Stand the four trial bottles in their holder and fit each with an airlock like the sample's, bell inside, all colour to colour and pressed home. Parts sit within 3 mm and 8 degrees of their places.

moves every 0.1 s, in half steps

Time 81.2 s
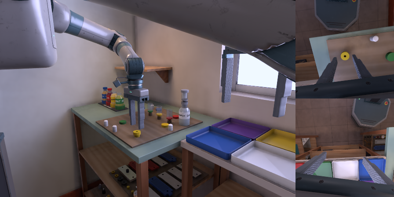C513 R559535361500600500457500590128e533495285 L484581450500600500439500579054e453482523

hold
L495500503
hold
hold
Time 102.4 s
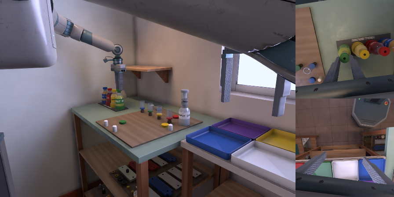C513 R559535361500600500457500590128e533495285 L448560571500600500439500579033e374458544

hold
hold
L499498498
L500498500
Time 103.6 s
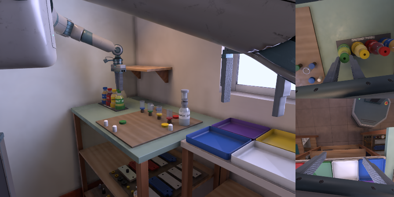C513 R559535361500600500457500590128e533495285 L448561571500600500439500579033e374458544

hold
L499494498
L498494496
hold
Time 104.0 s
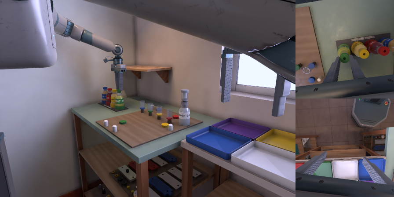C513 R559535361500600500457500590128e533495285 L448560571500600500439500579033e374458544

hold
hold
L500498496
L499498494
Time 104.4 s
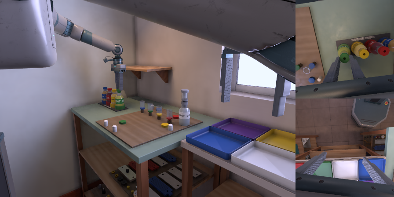C513 R559535361500600500457500590128e533495285 L448560571500600500439500579033e374458544

hold
hold
L498496496
hold
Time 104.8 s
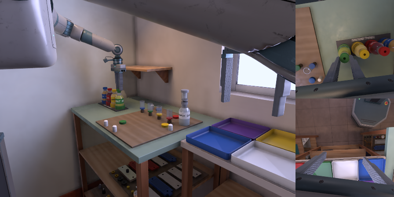C513 R559535361500600500457500590128e533495285 L448560571500600500439500579033e374458544

hold
hold
hold
L499500498
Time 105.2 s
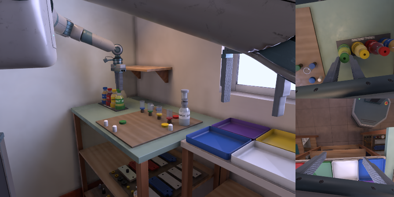C513 R559535361500600500457500590128e533495285 L448560571500600500439500579033e374458544

L499504498
hold
hold
hold
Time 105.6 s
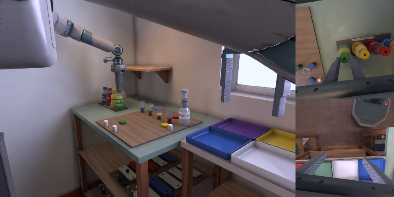C513 R559535361500600500457500590128e533495285 L448561571500600500439500579033e374458544

L498498496
hold
hold
hold
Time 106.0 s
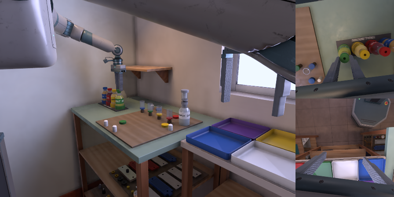C513 R559535361500600500457500590128e533495285 L448561571500600500439500579033e374458544

L499504498
L499510498
L497516499
L497518499
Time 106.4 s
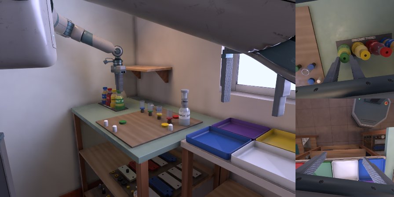C513 R559535361500600500457500590128e533495285 L447563571500600500439500579033e375459544

L496514497
hold
L497502499
L497500499
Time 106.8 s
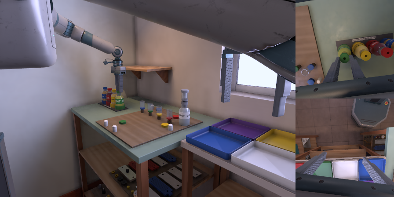C513 R559535361500600500457500590128e533495285 L447564571500600500439500579033e375459544

L497496499
L498494496
L498492496
hold
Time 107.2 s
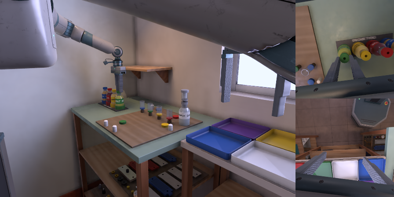C513 R559535361500600500457500590128e533495285 L447564570500600500439500579033e375459544

hold
L499496498
L499498498
hold
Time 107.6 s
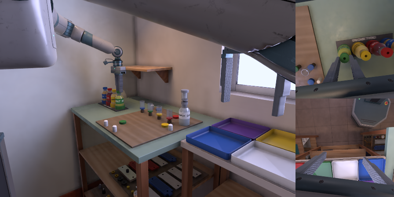C513 R559535361500600500457500590128e533495285 L447564571500600500439500579033e375459544

L499498498500500500517
hold
hold
hold
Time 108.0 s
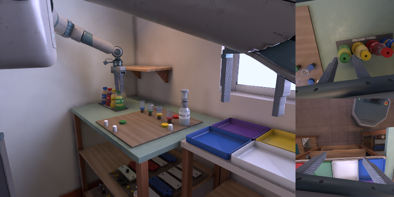C513 R559535361500600500457500590128e533495285 L447564571500600500439500579050e375459544

hold
hold
L500466496
L506438490
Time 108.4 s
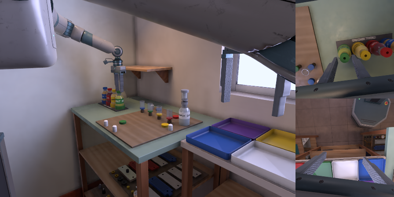C513 R559535361500600500457500590128e533495285 L447562571500600500439500579050e375459544

L531436474500498500500
L558456452500496500505
L587490434501494502500e577490512
L604514423500492500500e600494512
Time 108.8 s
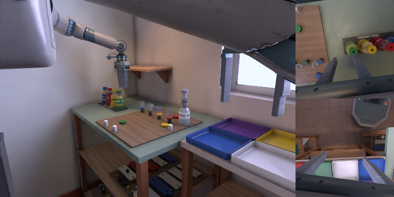C513 R558535361500600500457500590128e533495285 L457556563500600500437500578055e378457545

L607530416500492500497e611498508
L605536413500492500500e616504503
L606538410500492500500
L605540413500492500500
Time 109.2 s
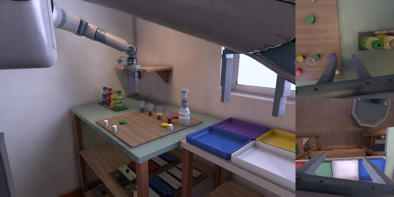C513 R559535361500600500457500590128e533495285 L475562550500600501434499575052e396457545

L591542425
L570538441499496498500
L543526463499496498504
hold
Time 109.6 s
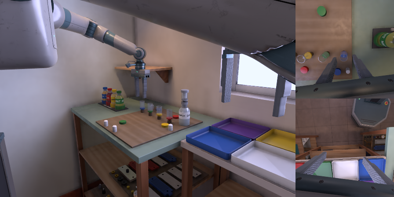C513 R559535361500600500457500590128e533495285 L486568541499600500431499573056e410460544

L507504492499500498497
hold
hold
hold
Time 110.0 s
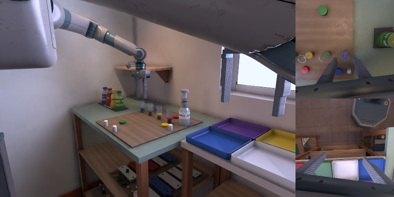C513 R559535361500600500457500590128e533495285 L487568541500600500432500573053e411461544

hold
hold
hold
hold
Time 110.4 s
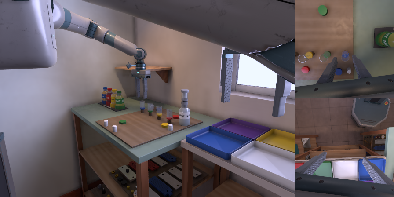C513 R559535361500600500457500590128e533495285 L487568541500600500432500573053e411461544

L496498500
hold
hold
hold
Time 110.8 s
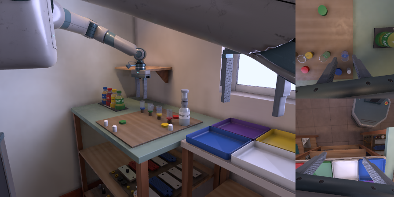C513 R559535361500600500457500590128e533495285 L486568541500600500432500573053e411461544

L495516498
L495534498e516514496
L495550498e522520495
L495556498
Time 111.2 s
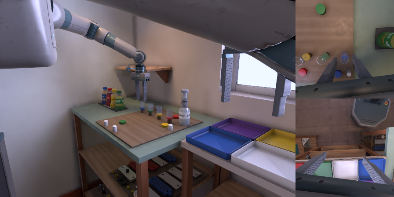C513 R559535361500600500457500590128e533495285 L486574541500600500432500573053e412462543

L496556497
L498548496
L499532498
hold
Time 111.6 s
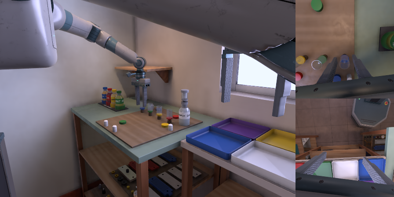C513 R559535361500600500457500590128e533495285 L486581541500600500432500573053e414466543

L499504498
hold
hold
L499498498502500499474
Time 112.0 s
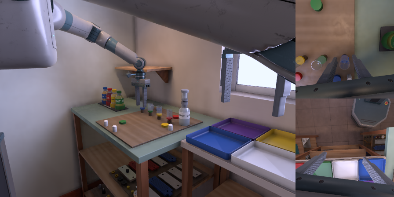C513 R559535361500600500457500590128e533495285 L486582541500600500432500573053e415467543

hold
hold
hold
hold
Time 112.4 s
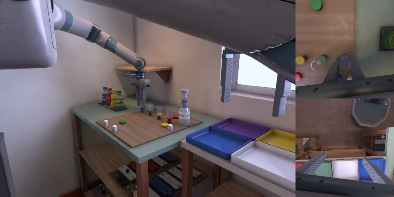C513 R559535361500600500457500590128e533495285 L486582541500600500432500573032e415467543

hold
L497466499
L496432500
L489400506
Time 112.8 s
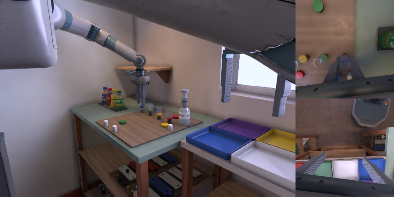C513 R559535361500600500457500590128e533495285 L486578541500600501432500573032e413465543

L481388515e460448510
L468388529e450448509
L454398541498498501500
L438412554498492501500
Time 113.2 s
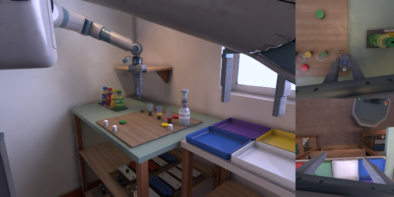C513 R559535361500600500457500590128e533495285 L481559546501600500431500573032e404457545

L426426565499486503500
L417438577501474502500
L410450586501464502500
L401458590500460500500
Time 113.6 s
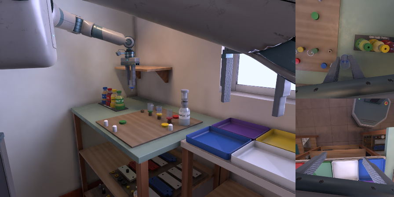C513 R559535361500600500457500590128e533495285 L467549558500600500421500562032e389454545

L395466592500460500500
L393474595500464500500e424502491
L392482598501466502500e435498490
L391486601501468502500
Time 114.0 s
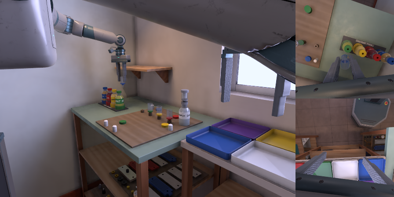C513 R558535361500600500457500590128e533495285 L450545574500600500411500545032e375455544

L392488602501468502500
L393490604501466502500
L396492602502462499500
L401492598502458499500
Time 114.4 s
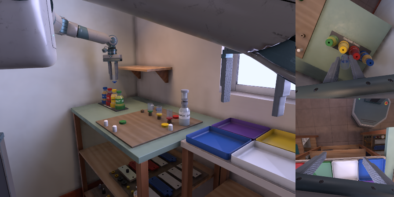C513 R559535361500600500457500590128e533495285 L434544591500600499404501526032e367456543

L402494592503456501500
L401496590503464501500
L404504587501476502500
L416518576
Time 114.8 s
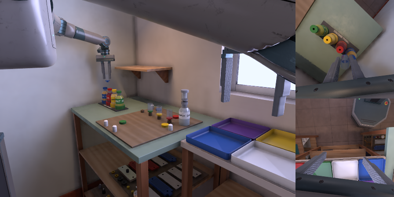C513 R559535361500600500457500590128e533495285 L418545606500600499400500508032e365457542

L434530559
L458528536
L478516519503500501500
hold
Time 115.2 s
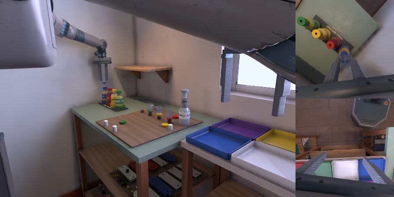C513 R559535361500600500457500590128e533495285 L411549613500600500400500507032e368458543

hold
hold
hold
hold
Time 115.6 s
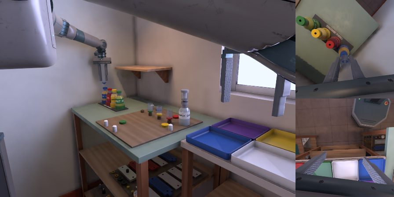C513 R559535361500600500457500590128e533495285 L411549613500600500400500507032e368459543

L500496496
L502496495
hold
hold
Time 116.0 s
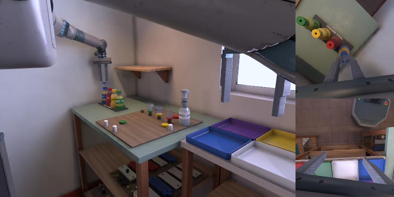C513 R559535361500600500457500590128e533495285 L412549612500600500400500507032e368458543

hold
L502498495
L503500494
L505502493
